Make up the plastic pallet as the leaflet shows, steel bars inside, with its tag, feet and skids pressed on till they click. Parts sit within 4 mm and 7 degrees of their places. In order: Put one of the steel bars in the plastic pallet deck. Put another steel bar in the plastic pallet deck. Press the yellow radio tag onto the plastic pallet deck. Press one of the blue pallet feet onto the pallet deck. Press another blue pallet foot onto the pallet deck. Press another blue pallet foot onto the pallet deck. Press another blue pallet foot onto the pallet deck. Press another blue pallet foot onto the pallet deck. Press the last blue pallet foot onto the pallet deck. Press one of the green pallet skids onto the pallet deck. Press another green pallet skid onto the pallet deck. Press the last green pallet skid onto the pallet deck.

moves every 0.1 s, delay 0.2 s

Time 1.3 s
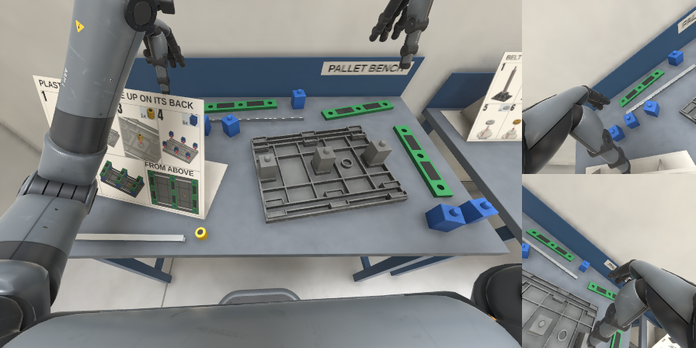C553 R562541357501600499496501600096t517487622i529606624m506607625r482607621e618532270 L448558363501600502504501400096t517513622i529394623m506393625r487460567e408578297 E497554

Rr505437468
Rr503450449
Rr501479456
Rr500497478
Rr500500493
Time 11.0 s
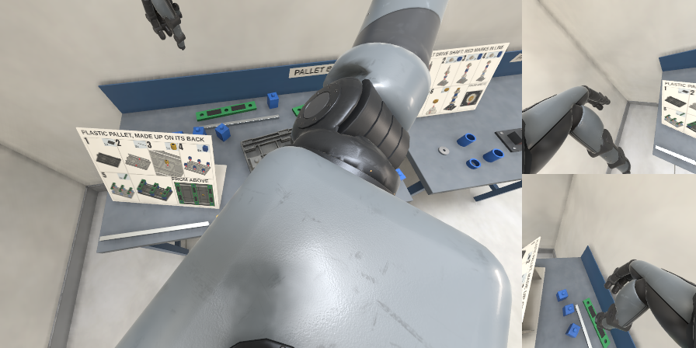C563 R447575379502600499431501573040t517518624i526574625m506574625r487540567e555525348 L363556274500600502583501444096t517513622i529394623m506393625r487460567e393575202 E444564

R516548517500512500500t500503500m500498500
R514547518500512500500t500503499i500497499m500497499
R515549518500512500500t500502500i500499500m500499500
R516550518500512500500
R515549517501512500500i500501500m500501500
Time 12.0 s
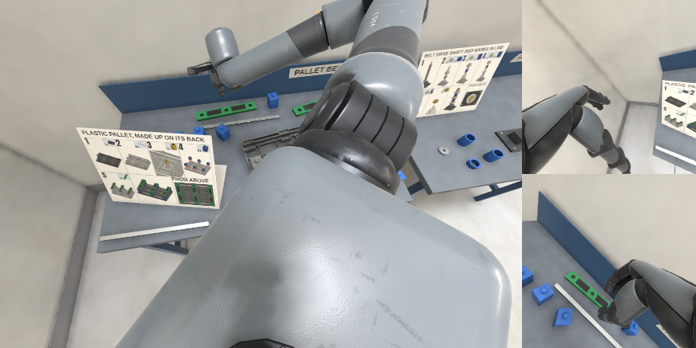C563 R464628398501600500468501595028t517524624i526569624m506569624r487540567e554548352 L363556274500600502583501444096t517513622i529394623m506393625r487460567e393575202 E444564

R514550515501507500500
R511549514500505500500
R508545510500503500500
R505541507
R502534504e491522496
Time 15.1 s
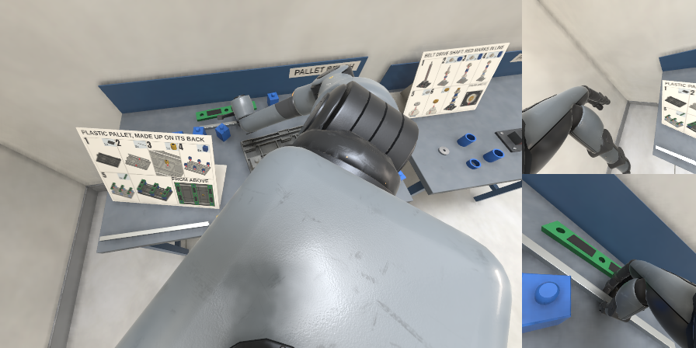C563 R474682409501600499482501598014t517535624i525564625m506565625r487540567e542583346 L363556274500600502583501444096t517513622i529394623m506393625r487460567e393575202 E444564

Rt503524489i499483494m500486494r500500497
Rt504527488i499484494m500486494r500500497
Rt504527488r500500497
Rr500500497
Rr500500497
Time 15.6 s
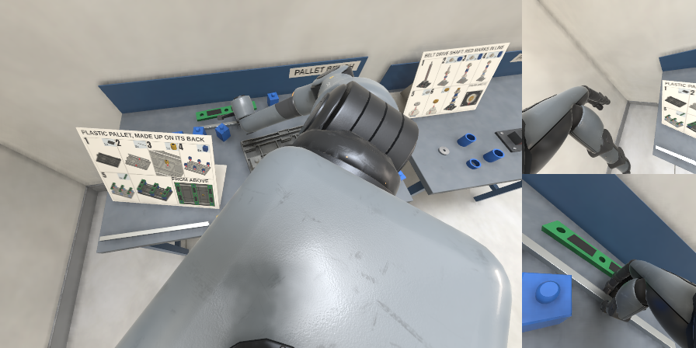C563 R474682409501600499482501598009t517536623i525562624m506562624r487540564e542583346 L363556274500600502583501444096t517513622i529394623m506393625r487460567e393575202 E444564

Rr500500497
hold
Rr500501498
hold
hold
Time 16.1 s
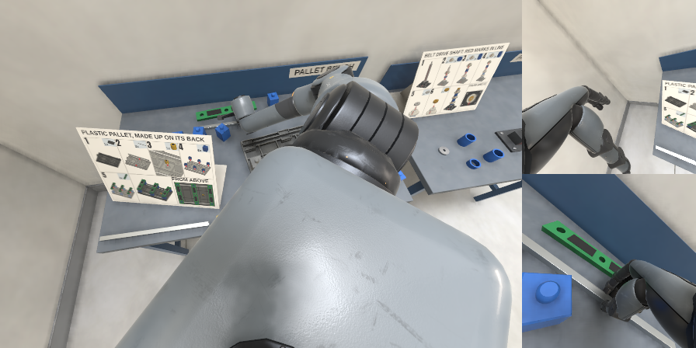C563 R474682409501600499482501598009t517536623i525562624m506562624r487541558e542583346 L363556274500600502583501444096t517513622i529394623m506393625r487460567e393575202 E444564

R500492500r500501498 L503507500500501500500t500495502i499505501m500506500e500501491
R501485502 L505516501500502500500t500489502i499511501m500511500e500501482
R506483507 L508524501500503500500t500489502i499512501m500512500e501502474
R513484510500499500500 L511531501500504500500t500489500i499512500m500512500e501501469
R526487516 L514538502500506500500t500490500i499511500m500512500e505506468
R537490520500498500500 L517544504501508500500t500491500i499511500m500512500e511515475
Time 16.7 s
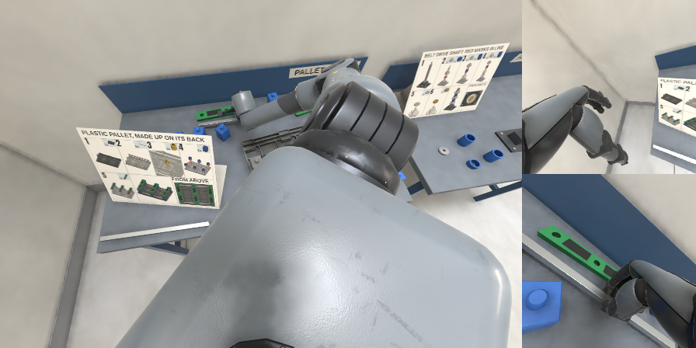C563 R478676413501600500481501598009t517536623i525562624m506562624r487542557e545578347 L367568275499600501580501439072t517498624i527410625m506409625r487460567e393576192 E444564

R546493517500497500500 L519549505501509500500t500489500i499511500m500512500
R549494510500497500500 L519551505500510500500t500490500i499512500m500512500
R549495496500497500500 L518550504500512499500t500491500i499512500m500512500
R547494484500497500500e530476492 L517549503500513499500t500491500i499506500m500505500e520523485
R544494472500497500500e531475489 L516550502501513500500t500491500i500504500m500504500e522523485
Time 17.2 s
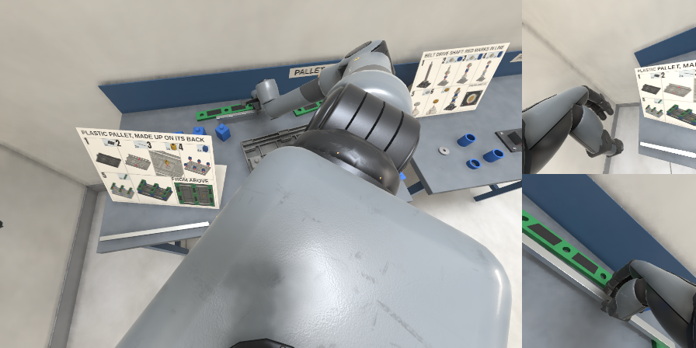C563 R500673417501600500477501597009t517536623i525562624m506562624r487542557e558568345 L376592277500600501568501427041t517485624i526427625m506427625r487460567e400586180 E444564

R540494465500497500500e531475486 L516551502501514500500t500495499i500505499m500504499r500500499
R536494460500497500500e529476484 L518552503500514500500t500499500i500501500m500502500r500500499
R531493460500497500500e525476484 L520553504500514500500t500497500i500501500m500501500r500501500
R523492462499497500500e519478487 L521551505501513500500t500490498i500503499m500504499r500500498
R516492466499498500500e514480490 L521549506501513500500t500498500i500499500m500499500r500500501
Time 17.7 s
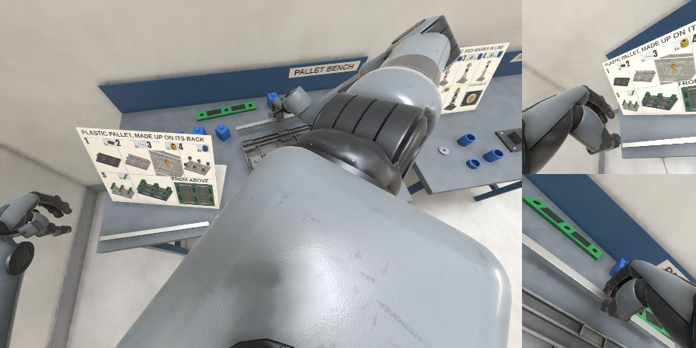C563 R521670399501600500471500596009t517536623i525562624m506562624r487542556e573555338 L385620279500600501547501412029t517477624i525432625m506431624r487460566e410595172 E444564

R510496474e509489493 L522548506500513500500m500499500
R504502482e506498494 L523547506500512500500
R501506491e503506497 L521549505500511500500
R500507498e501508498 L517549504500510500500
R500506500e500506499 L511547502501508500500
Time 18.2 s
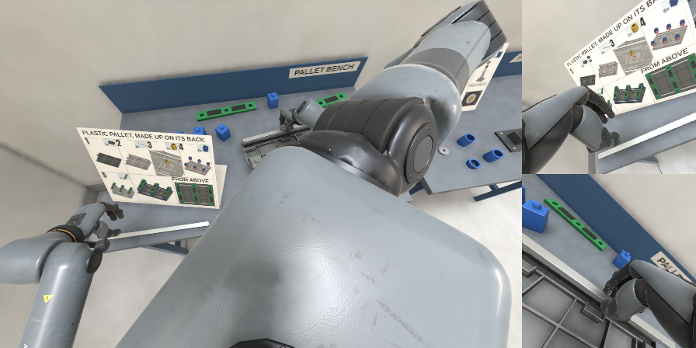C563 R526669386501600500469501595009t517536623i525562624m506562624r487542556e579550334 L398649283501600501523501403027t517475624i526431625m506431624r487460567e417600171 E444564

R499503500500499500500e499504501 L506542501501506500500
L503537499500504500500
L501528500
L500519500501501500500
Rt505527488i499484494r500501500 L501514499
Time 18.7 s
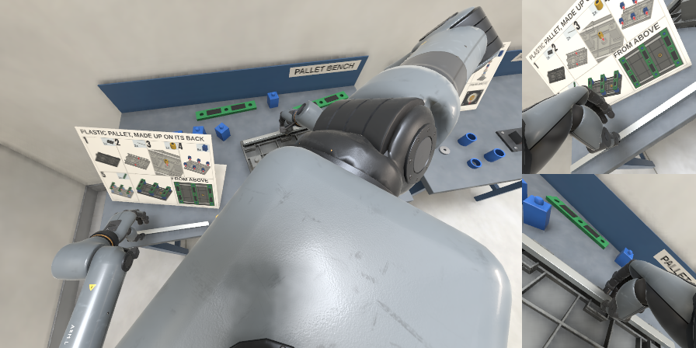C563 R526670386501600500469501595009t517536623i525562624m506562624r487542556e579551334 L401667283501600501515501401027t517475624i526431625m506431624r487460567e420604174 E444564

L501507499
R500499500 L500502500500500500500
hold
hold
R500499501501500499500 L500499499
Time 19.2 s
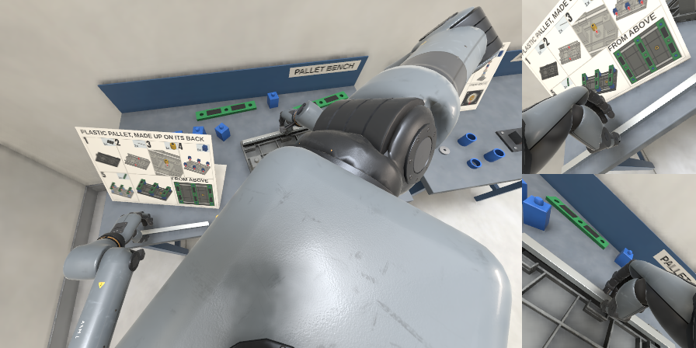C563 R526670386501600500469501595009t517536623i525562624m506562624r486543556e578551334 L401671283501600502514502401027t517475624i526431625m506431624r487460567e421605174 E444564

R500500502501500497500
R499500502501500497500
R499500501501500498500
hold
R500500499
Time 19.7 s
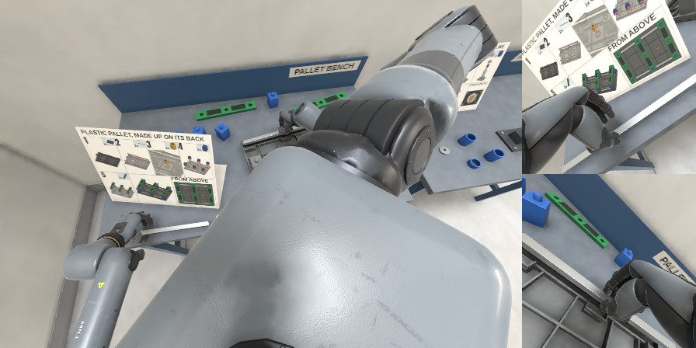C563 R525671387505600501469500595009t517536623i525562624m506562624r486543556e577552335 L401671283501600502514502401027t517475624i526431625m506431624r487460567e421605174 E444564

R500501499
R500502499
R500504500 L500500500
R500505500
R499504499
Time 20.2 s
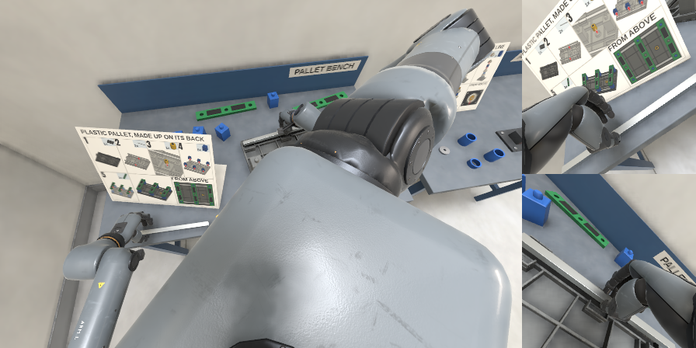C563 R525672387505600501469500595009t517536623i525562624m506562624r486543556e577553335 L401671283501600502514502401027t517475624i526431625m506431624r487460567e421605174 E444564

R500503499
R500502499
R500501499501499499500
R499501499
R499501500500501499500
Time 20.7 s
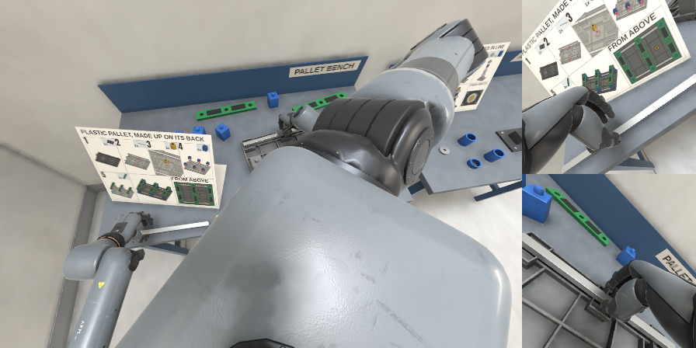C563 R525674387506600502468500595009t517536623i525562624m506562624r486543556e578556334 L401671283501600502514502401027t517475624i526431625m506431624r487460567e421605174 E444564

hold
R499500501
R499501500
R500501499
R500501499501500499500
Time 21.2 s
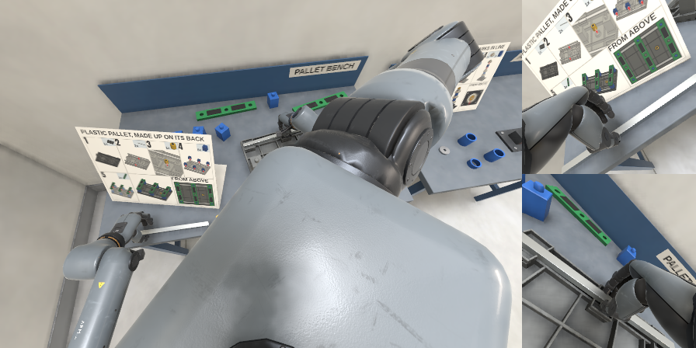C563 R525675387506600502469501595009t517536623i525562624m506562624r486543556e577557334 L401671283501600502514502401027t517475624i526431625m506431624r487460567e421605174 E444564

hold
R499500500
hold
hold
hold
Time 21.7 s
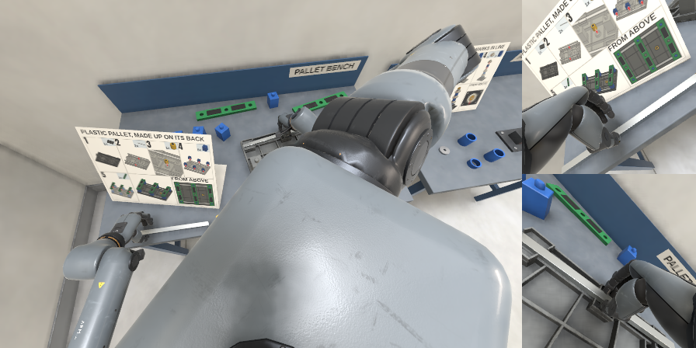C563 R525676387507600502469500595009t517536623i525562624m506562624r486543556e577558334 L401671283501600502514502401027t517475624i526431625m506431624r487460567e421605174 E444564

Rt503514495i499492497m500493497 L500508501
Rt499500500i500499500m500499500 L500516502
R501498500t500499500i500501500m500501500 L501520502
R501497500 L501521501
R501495499499500501500i500501500m500501500 L501517500
R500494499499500502500t500494500i500504500m500504500r500499503 L500511499
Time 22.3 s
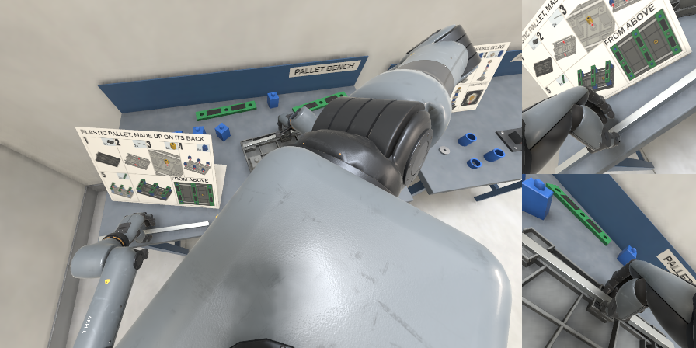C563 R525675387507600502469500595012t517534624i525563625m506563625r486543556e577557334 L401678284501600502514501401027t517475624i526431625m506431624r487460567e423607177 E444564

R500496499t500492500i500505500m500505500r500498506 L500505500
R500498500500500501500i500503500m500503500r500498507 L500502500
Rr500499506
Rr500500504 Lt500496500i500503500m500502500
Lt500494500i500505500m500504500
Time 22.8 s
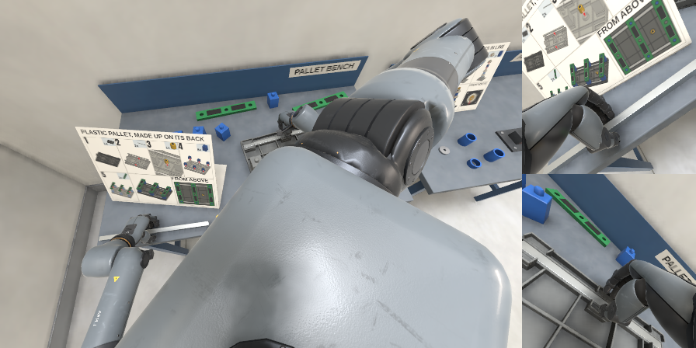C563 R525673387505600502469500595023t517528623i525567625m506567624r487540563e578555334 L401682284501600502514502401027t517475624i526431625m506431624r487460567e424607178 E444564

L500499499i500505500
Rr500500501 Lt500495500i499505500m500504500
Lt500495500i499505500m500504501
Lt500495500i500501500m500504501
Lt500495500m500499500
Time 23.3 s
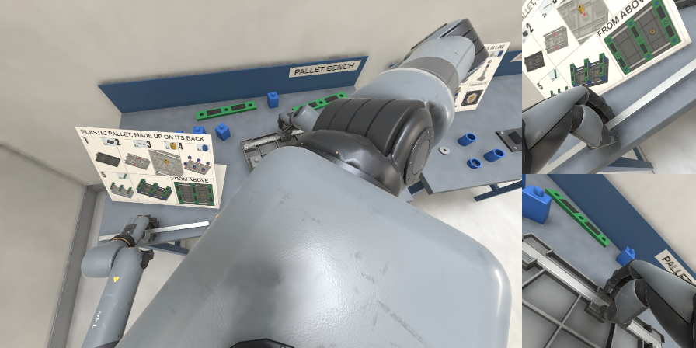C563 R525673387505600502469500595024t517527623i525567625m506567624r487540566e578555334 L401682284501600502514502401015t517468624i525437625m506436624r487460567e424607178 E444564

Lt500494498i500505498m500503498r500500499
Lt501484494i499511497m500509496r500500497
R500500500 Lt503475489i499516495m500515494
Lt504473487i499517494m500515493r500500497
Lt504472488i499517494r500500497
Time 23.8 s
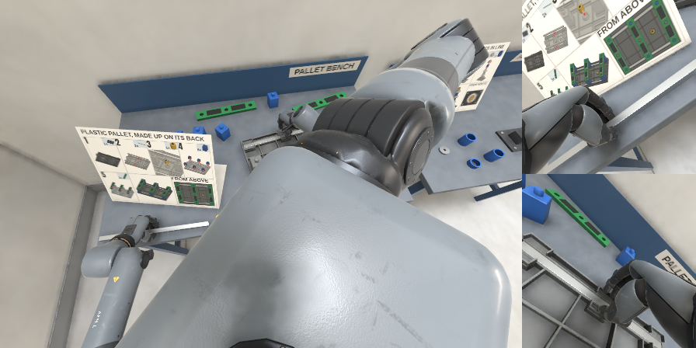C563 R525673387505600502469500595024t517527623i525567625m506567624r487540567e578555334 L401682284501600502514502401009t517464623i525439625m506438624r487460565e424607178 E444564

Lr500500497
Lm500514494r500500497
Lr500500497
hold
Lr500499498
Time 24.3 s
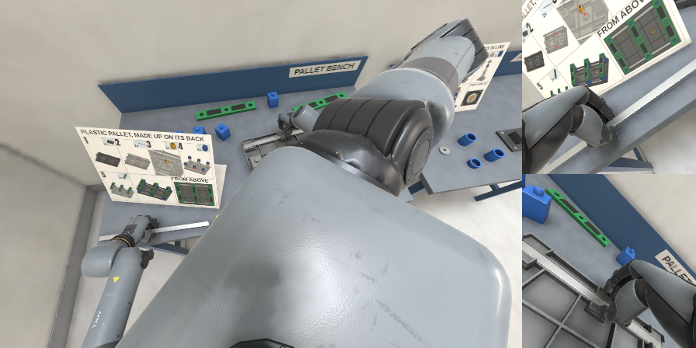C563 R525674387505600502469500595024t517527623i525567625m506567624r487540567e578556334 L401682284501600502514502401009t517464623i525439625m506439624r487460560e424607178 E444564

hold
hold
R500493500 L500492500r500499499
R499487499 L500484500
R496482497500498500500 L501473500500503500500
R490481493500495500500 L504465500500507500500r500499499
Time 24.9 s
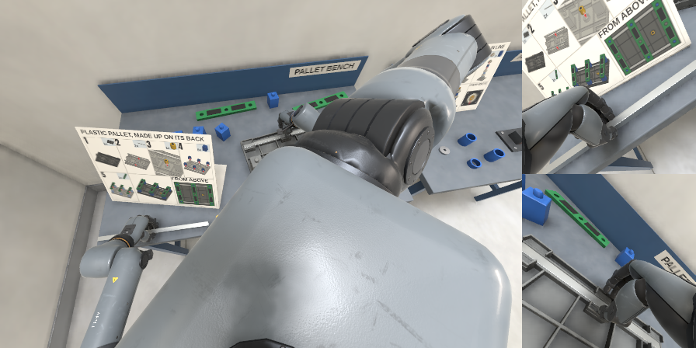C563 R525671387505600502469500595024t517527623i525567625m506567624r487540567e578552334 L401679284501600502514502401009t517464623i525439625m506439624r487458557e423607176 E444564

R479483487500491500500e493482507 L512458500500511500500
R469487481499488501500e492488507 L521455498500515500500
R464492479499485501500e494497506 L523455498500518500500
R463496478499484501500e495505504 L522456499500519499500
R463496478499484501500e495507505 L520455501500519499500
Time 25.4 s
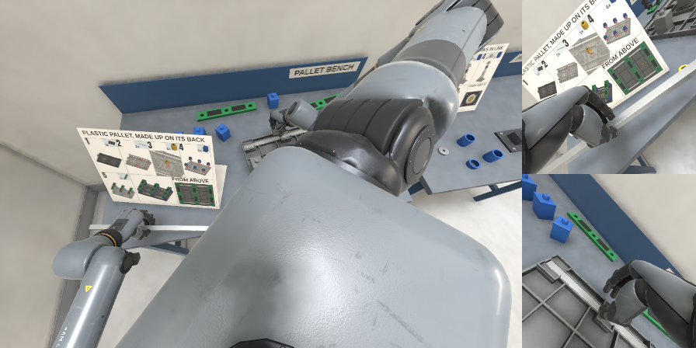C563 R512664380504600502452500588024t517527623i525567625m506567624r487540567e575546338 L408659283500600502492502400009t517464623i525439625m506439625r486457556e414598172 E444564

R465496478499485501500e495506504 L518453502499520499500
R469496481499488501500e495506504 L517454500499519499500
R474495485499492501500e495505504 L516455499500517499500
R480495488499495501500e496504503 L514460499500514499500
R486496491499497501500e497503502 L512465499500510500500
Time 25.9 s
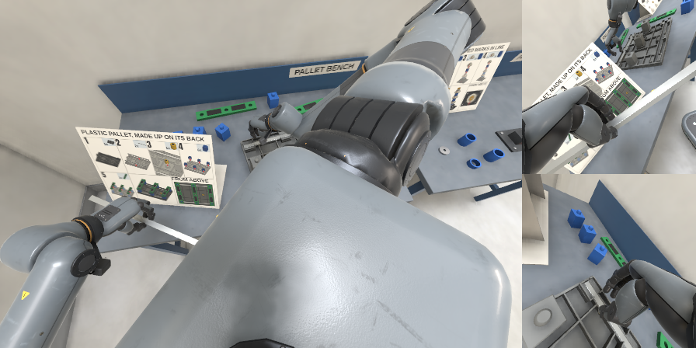C563 R495661369502600501432501574024t517527623i525567625m506567624r487540567e572549340 L418634283501600501459501409009t517464623i525439625m506439624r486457556e403586173 E444564

R493498495499498501500e499501501 L510473500500506500500
Re499499501 L508481500500504499500
L504490500
hold
hold
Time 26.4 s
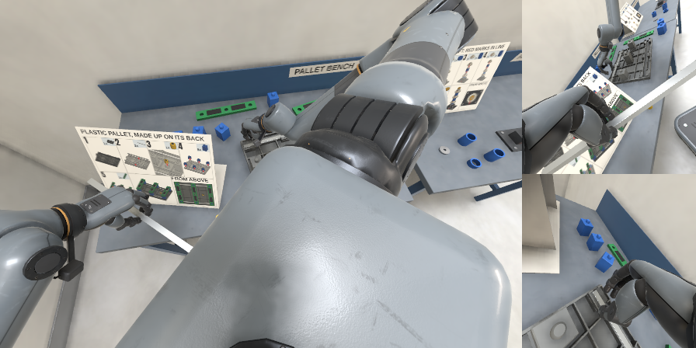C563 R491660367501600500430501571024t517527623i525567625m506567624r487540567e571549341 L422621283502600501448502414009t517464623i525439625m506439625r486457556e398581175 E444564

hold
Re500500500 L500499500e500498501
R500495500e500496500 L500494500e500493501
R500487500e500488500 L500486500t505472488e500486501
R501480499e500480500 L500479500e500481501
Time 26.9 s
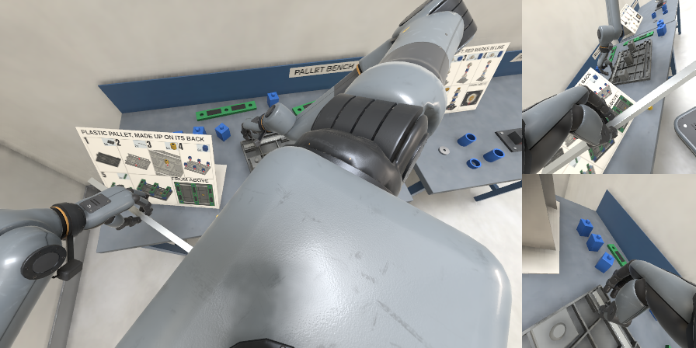C563 R490660367501600500430501571024t517527623i525567625m506567624r487540567e571549341 L422622283502600501448502414009t517464623i525439625m506439624r486457556e399581176 E444564

R501475499e500475500 L501474499e499478501
R500476500e499476501 L501475499e499478501
R500479500e499479501 L500478499e500479501
R500482500e500483500 L499482500e501480500
R500488500e501490499 L500488500e501484500
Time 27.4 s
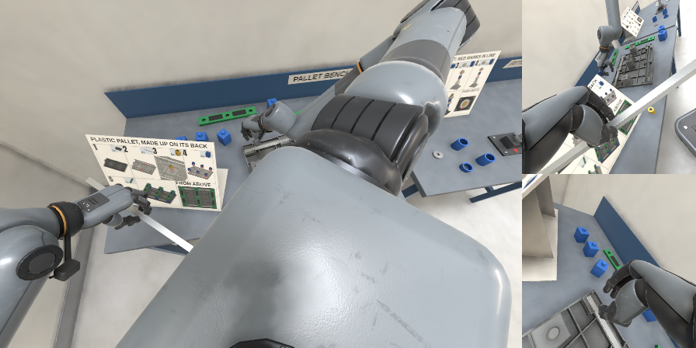C563 R491659367501600500430501571024t517527623i525567625m506567624r487540567e570548341 L422620283502600501448502414009t517465623i525439625m506439624r486457556e398581176 E444564

hold
hold
L500499500
hold
hold
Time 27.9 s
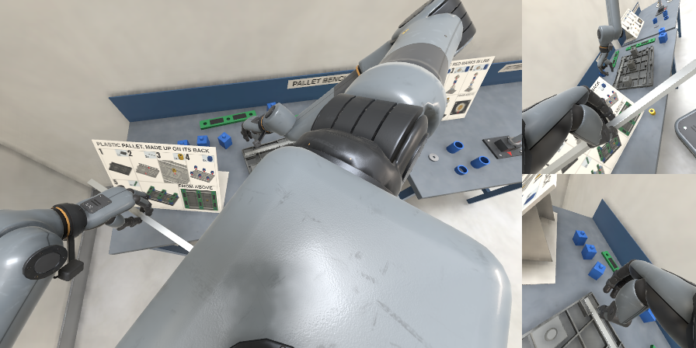C563 R491661367501600500430501571024t517527623i525567625m506567624r487540567e571550341 L422622283502600501448502414009t517465623i525439625m506439624r486457556e399581176 E444564

B501500498
B502500492
B505500483
B508500473
R501501501 L500500502 B511500463
B514499455
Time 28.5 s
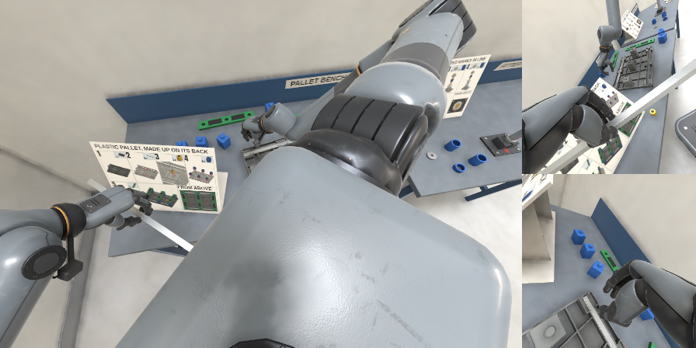C563 R490660367501600500430501571024t517527623i525567625m506567624r487540567e571550341 L422622283502600501449502414009t517465623i525439625m506439624r486457556e397581178 E444564

B516499447
L501499501 B518499442
B520499436
R501500500 B522499430
B523498425
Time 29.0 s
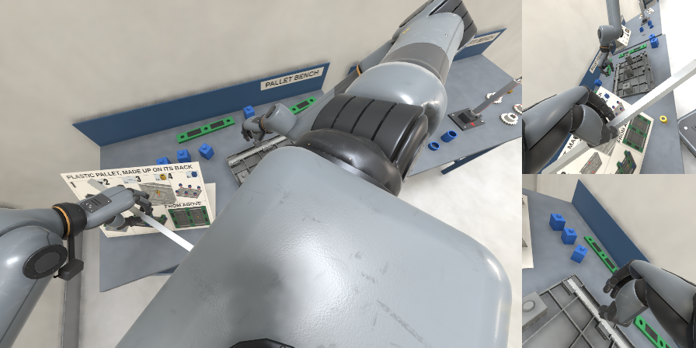C563 R491661367501600500430501571024t517527623i525567625m506567624r487540567e573550340 L422622283502600501449502414009t517465623i525439625m506439624r486457556e396581179 E444564

B524498421
R501500501500501500500 B525498420
L501498501 B526498420
B526498419
B525498419
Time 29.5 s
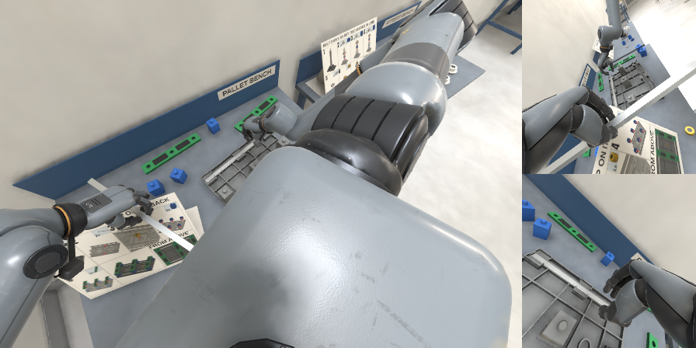C563 R491661367501600500431501572024t517527623i525567625m506567624r487540567e573550340 L423622283502600501448502414009t517465623i525439625m506439624r486457556e396581180 E444564

B524498423
B523498427
B522498431
B520498436
R500499499 B518499442
